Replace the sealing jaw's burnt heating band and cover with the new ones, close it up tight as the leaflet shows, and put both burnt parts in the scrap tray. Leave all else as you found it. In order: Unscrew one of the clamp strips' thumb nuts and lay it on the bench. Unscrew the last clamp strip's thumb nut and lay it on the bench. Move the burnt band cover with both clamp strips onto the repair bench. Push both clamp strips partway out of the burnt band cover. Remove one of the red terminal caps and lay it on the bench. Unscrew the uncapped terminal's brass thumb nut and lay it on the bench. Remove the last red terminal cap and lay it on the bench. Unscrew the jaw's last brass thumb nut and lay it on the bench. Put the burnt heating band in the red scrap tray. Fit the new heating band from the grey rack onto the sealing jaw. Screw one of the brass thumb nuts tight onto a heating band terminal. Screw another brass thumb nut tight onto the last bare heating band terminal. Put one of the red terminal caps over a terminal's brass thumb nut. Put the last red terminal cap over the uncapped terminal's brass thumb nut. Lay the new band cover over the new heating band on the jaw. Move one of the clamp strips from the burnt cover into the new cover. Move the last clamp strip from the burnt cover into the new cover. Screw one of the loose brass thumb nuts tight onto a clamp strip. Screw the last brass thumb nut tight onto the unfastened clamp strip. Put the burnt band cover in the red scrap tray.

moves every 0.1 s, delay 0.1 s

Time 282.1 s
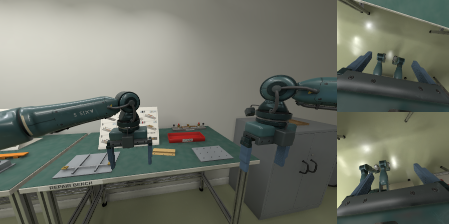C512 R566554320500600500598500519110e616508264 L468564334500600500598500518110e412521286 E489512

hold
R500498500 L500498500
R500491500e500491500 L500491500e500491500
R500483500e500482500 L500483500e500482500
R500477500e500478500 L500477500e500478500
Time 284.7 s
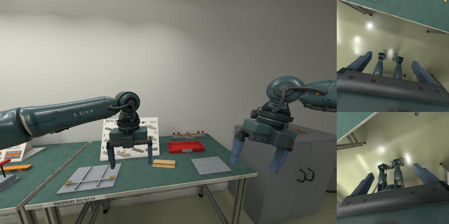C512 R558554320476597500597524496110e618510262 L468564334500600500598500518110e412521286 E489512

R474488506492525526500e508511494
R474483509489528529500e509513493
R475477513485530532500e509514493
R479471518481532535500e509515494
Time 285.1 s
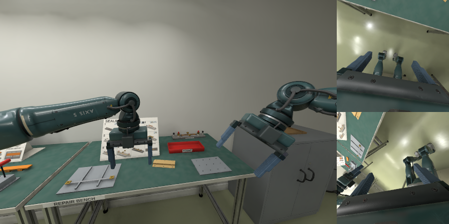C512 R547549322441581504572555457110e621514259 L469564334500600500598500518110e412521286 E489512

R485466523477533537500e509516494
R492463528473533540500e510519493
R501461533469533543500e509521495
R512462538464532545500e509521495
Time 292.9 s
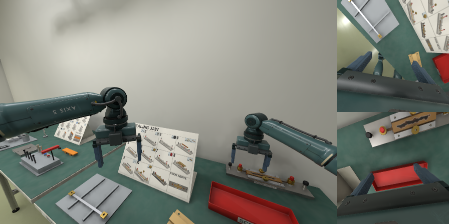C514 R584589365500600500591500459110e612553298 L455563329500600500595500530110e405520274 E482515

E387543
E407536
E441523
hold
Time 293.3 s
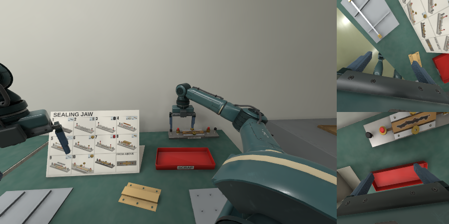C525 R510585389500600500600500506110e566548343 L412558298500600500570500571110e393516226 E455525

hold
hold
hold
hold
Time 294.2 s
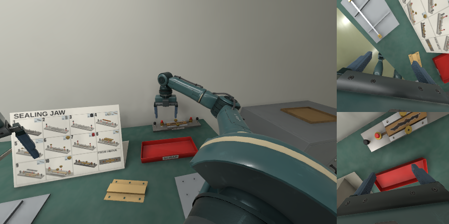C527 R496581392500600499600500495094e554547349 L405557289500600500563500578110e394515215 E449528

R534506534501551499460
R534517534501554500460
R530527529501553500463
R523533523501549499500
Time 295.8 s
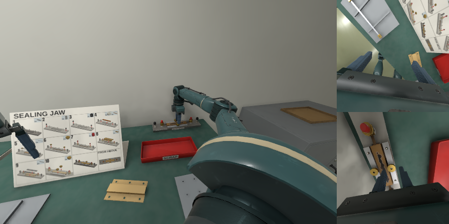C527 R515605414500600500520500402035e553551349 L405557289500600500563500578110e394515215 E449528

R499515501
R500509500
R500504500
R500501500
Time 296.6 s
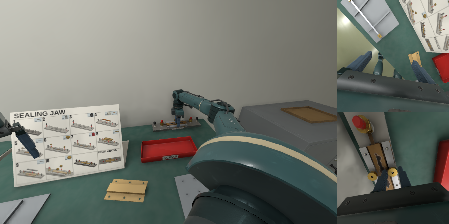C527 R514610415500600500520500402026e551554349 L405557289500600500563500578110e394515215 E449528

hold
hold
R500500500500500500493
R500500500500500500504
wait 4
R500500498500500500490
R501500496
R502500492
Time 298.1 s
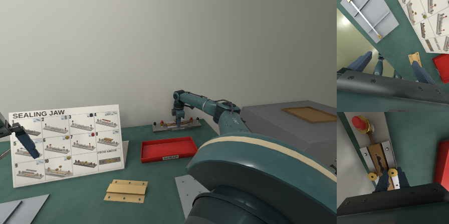C527 R515610412499600503520503402025e556553347 L405557288500600500563500578110e394515214 E449528

R504500481
R503500485
R503500487
R503500489
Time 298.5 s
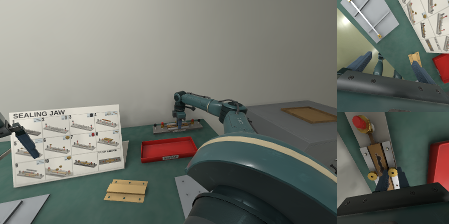C527 R516610407499600503520503402025e561551346 L405557288500600500563500578110e394515214 E449528

hold
hold
R502500491
R502500492497500499508
R501500495
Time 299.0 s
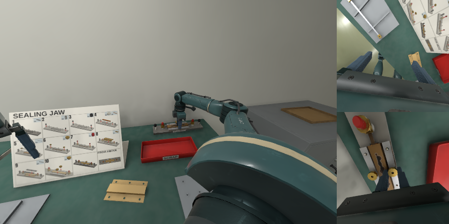C527 R516610407499600502520502402025e562551345 L405557288500600500563500578110e394515214 E449528

R501500499497496499492
R501500500498475499500
R501500500499454499500
R501500500499445499504
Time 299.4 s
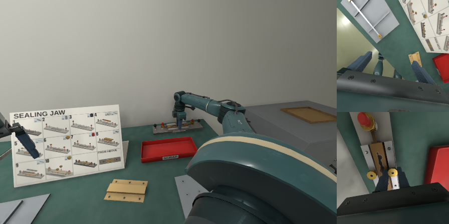C527 R516610408499600500536501407025e560552347 L405557289500600500563500578110e394515215 E449528

R501500500499443500500
R501500500499443500500
R500500501499443500500e498497501
R500500501499442500500
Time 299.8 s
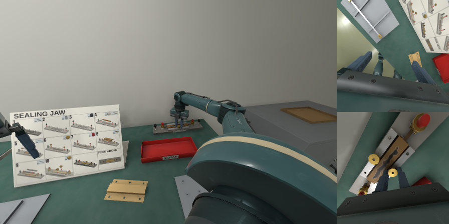C527 R516610408499600500594501466025e560552347 L405557289500600500563500578110e394515215 E449528

R500500501500443500500
R500500501500443500500
R500500501500443500500
R500500501500443500500
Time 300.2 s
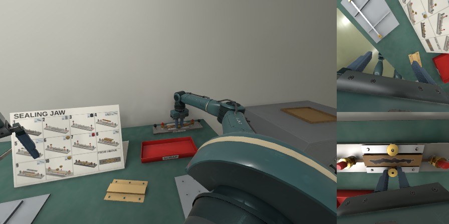C527 R516610408500600500586500551025e560552347 L405557289500600500563500578110e394515215 E449528

R499500501500443500500
R499500501499442501500
R499500500499443501500
R499500500499443500500e500496500
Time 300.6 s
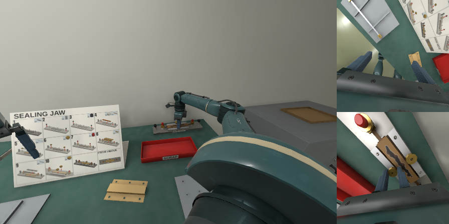C527 R516610408500600500516500599025e560552347 L405557289500600500563500578110e394515215 E449528

R499500500499443500500
R499500500499443501500
R499500500499451501510
R500500500500492500507
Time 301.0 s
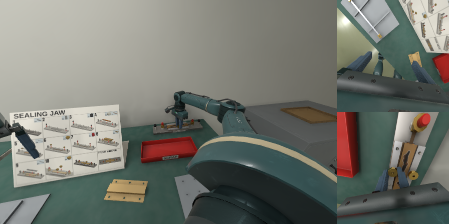C527 R516610408500600500434500575025e560551347 L405557289500600500563500578110e394515215 E449528

R500500500500535499500
R500500500500553500500
R500500500501557500500
R500500500501557500500
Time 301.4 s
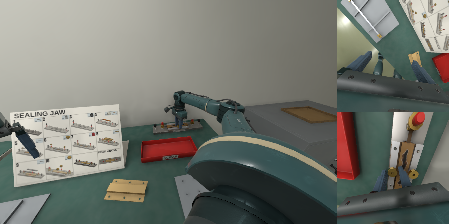C527 R516610408500600500458500591032e560552347 L405557289500600500563500578110e394515215 E449528

R500500500500557500500
R500500500500557500500e500498500
R500500500501557500500
R500500500501557499500
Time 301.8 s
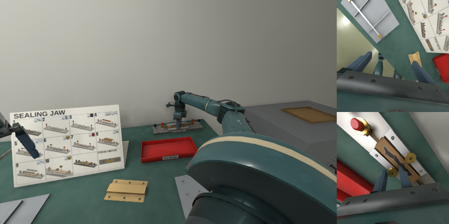C527 R516610408500600500543500590032e560552347 L405557289500600500563500578110e394515215 E449528

R500500500500557500500
R500500500500557500500
R501500500500557500500
R500500500501557500500
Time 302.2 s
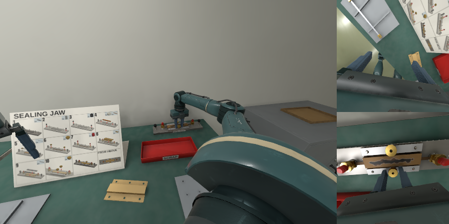C527 R516610408500600500597500524032e560552347 L405557289500600500563500578110e394515215 E449528

R500500500501557500500e501498500
R500500500500557500500
R500500500500557500500
R500500500501557500500
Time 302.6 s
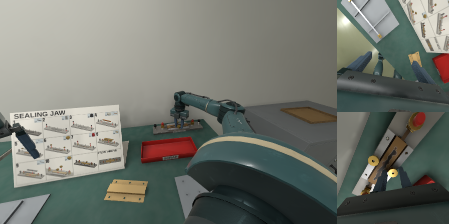C527 R516610408500600500581500441032e560552347 L405557289500600500563500578110e394515215 E449528

R500500500501549499487
R500500500500508500500
R499500500499465501500
R500500500499446500500e500497500
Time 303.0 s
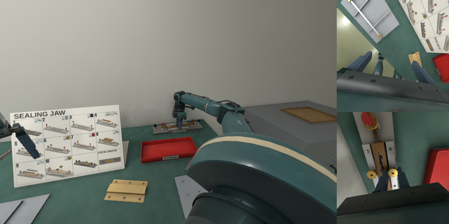C527 R516610408500600500537500407024e560553347 L405558289500600500563500578110e394515215 E449528

R500500500500443500500
R500500500499443500495
R500500500499443500500
R500500500499443500500
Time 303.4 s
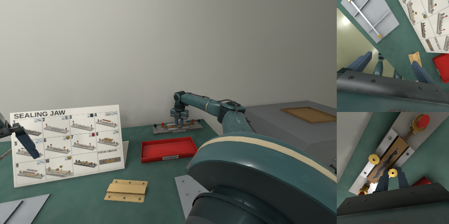C527 R516610408500600500594500466024e560552347 L405557289500600500563500578110e394515215 E449528

R500500500499443500500
R500500500499443500500
R500500500499443500500
R500500500499442500500e499498501
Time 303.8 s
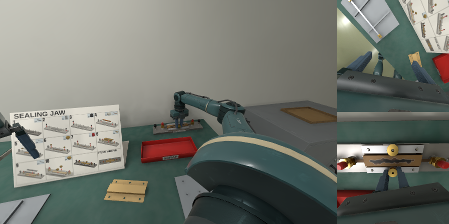C527 R516610408500600500586500551023e560552347 L405557289500600500563500578110e394515215 E449528

R500500500499443500500
R500500500499443500500
R500500500499443501500
R500500500499443500500
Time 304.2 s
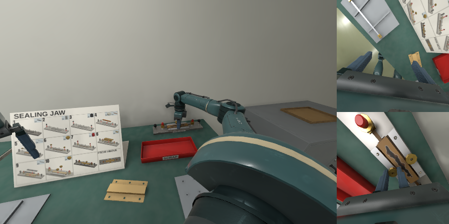C527 R516610408500600501516499599023e560552347 L405557289500600500563500578110e394515215 E449528

R500499500499443500500
R500499500499443500500
R500499500499447500500e499497501
R500500500499467500500
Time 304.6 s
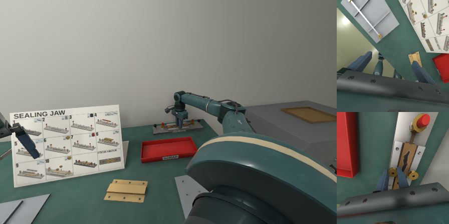C527 R516610408500600501443499582023e560552346 L405557289500600500563500578110e394515215 E449528

hold
hold
hold
R500500500500524500510
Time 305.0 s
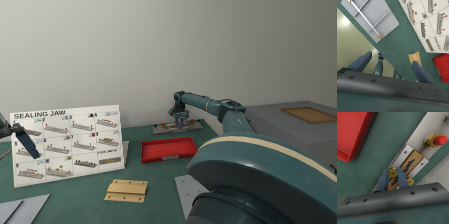C527 R516610408500600500415500553023e560551347 L405558289500600500563500578110e394515215 E449528

R500500500500548500509
R500500500500556499500
R500500500500557499500
R500500500500557500500
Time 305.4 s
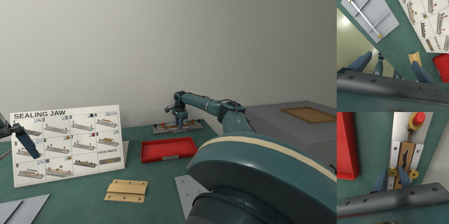C527 R516610408500600500458500591032e560552347 L405558289500600500563500578110e394515215 E449528

R500500500501557500500
R499500500501557500500e500497501
R500500500500557500500
R500499500500557500500
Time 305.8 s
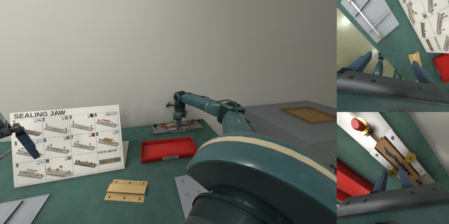C527 R516610408500600500533500594032e560552347 L405557289500600500563500578110e394515215 E449528

R500500500500557500500
R500500500501557500500
R500500500501557499500
R500500500500557500500
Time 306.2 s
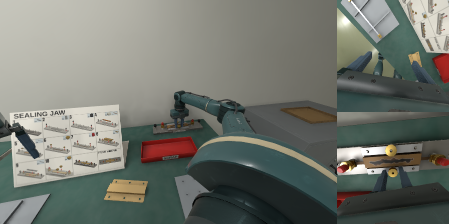C527 R516610408500600500597500524032e560552347 L405557289500600500563500578110e394515215 E449528

R500501500500558500500
R500500500501557500500
R500500500501557500500e501498500
R500500500500557500500
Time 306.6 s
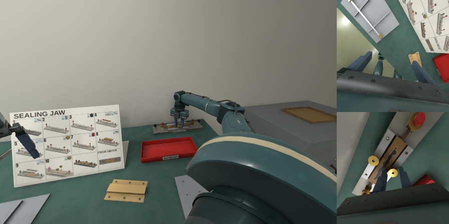C527 R516610408500600500581500441032e560552347 L405557289500600500563500578110e394515215 E449528

R500500500500549500486
R500500500500509500500
R500500500500465500500
R500500500500446500500
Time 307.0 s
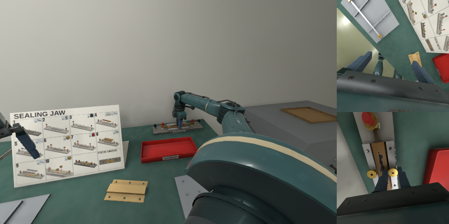C527 R516610408500600500537500407026e560552347 L405558289500600500563500578110e394515215 E449528

R500500500500443500500
R500500501500443500500e500496501
R500500501499443500500
R500500501499443500500
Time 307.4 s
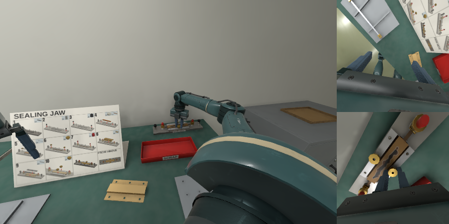C527 R516610408500600500594500466025e560552347 L405557289500600500563500578110e394515215 E449528

R500500501499443500500
R500500501500443501500
R500500501500443501500
R500500501499443500500
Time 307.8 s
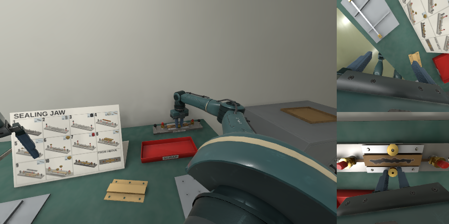C527 R516610408500600500586500551025e560552347 L405557289500600500563500578110e394515215 E449528

R500500500499443500500
R499500500499443501500
R499500500499443501500
R499500500499443500500e500496500
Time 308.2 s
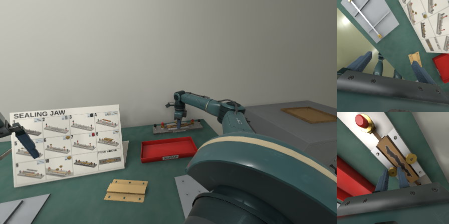C527 R516610408500600500516500599025e560552347 L405557289500600500563500578110e394515215 E449528

R500500500499443500500
R500500500499443500500
R500500500499451500510
R500500500500491500508
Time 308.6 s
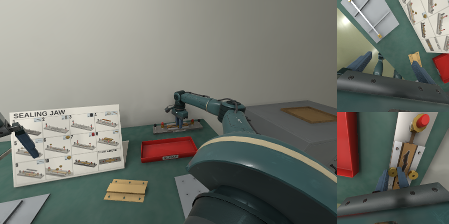C527 R516609408500600500434500575025e560551347 L405557289500600500563500578110e394515215 E449528

R500500500500534500500
R500500500500554500500
R500500500500557500500
R500500500500557499500
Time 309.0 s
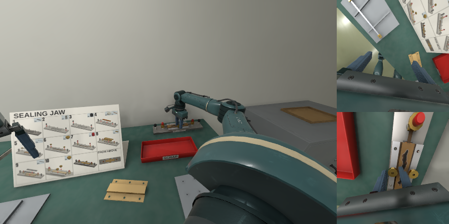C527 R516609408500600500458500591033e560551347 L405557289500600500563500578110e394515215 E449528

R500500500500557499500
R500500500501557500500
R500500500501557500500e501497500
R500500500501558500500
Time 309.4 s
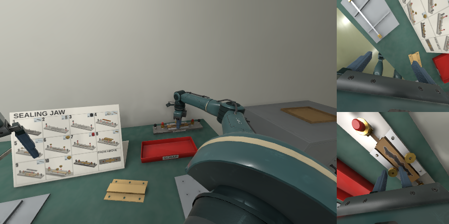C527 R516609408500600500543500590033e560552347 L405557289500600500563500578110e394515215 E449528

R500500500500557500500
R500500500500557500500
R500500500501557500500
R500500500500557500500
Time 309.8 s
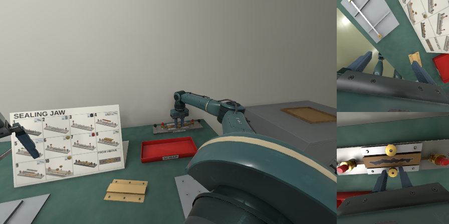C527 R516609408500600500597500524033e560552347 L405557289500600500563500578110e394515215 E449528

R500500500500557500500
R500500500501557499500
R500500500501557499500e500498500
R500500500500557500500
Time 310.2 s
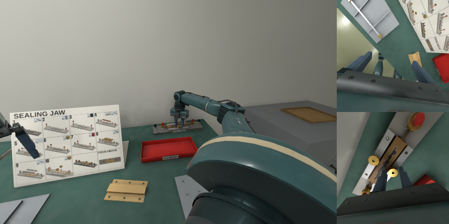C527 R516609408500600500580500440033e560552347 L405557289500600500563500578110e394515215 E449528

R500500500500549500486
R500500500500508500500
R500500500500465500500
R500500500500446501500
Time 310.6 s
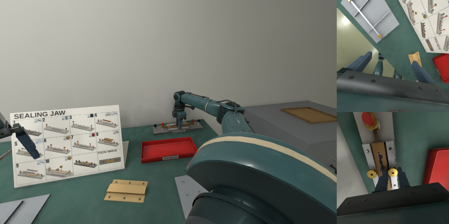C527 R516610408500600499537499407026e559552347 L405558289500600500563500578110e394515215 E449528

R500500500500443501500
R500500500500443500493
R500500501499443500504e499496501
R500500501499443500500
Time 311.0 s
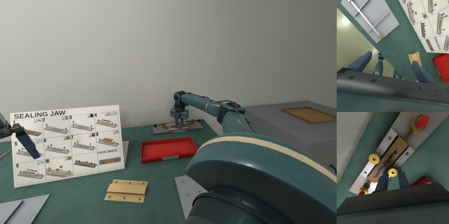C527 R516610408500600500590500456025e560553347 L405558289500600500563500578110e394515215 E449528

R500500501500443500500
R500500501500443500500
R500500501499443500500
R500500501499443501500
